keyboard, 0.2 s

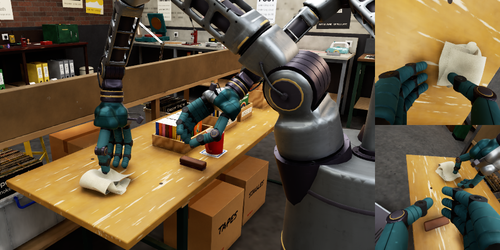R 16 435 1108, -68 64 -35, -63 -26 73, 25, tips 0 -28 232, 37 25 235, 0 25 234, -37 25 235. L -283 540 1101, -4 98 -18, -19 -19 -96, 59, tips 0 45 232, 37 -42 235, 0 -43 235, -37 -42 234. Camera 580, 0 33 94, 100 -1 0

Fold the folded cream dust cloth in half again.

L> f1
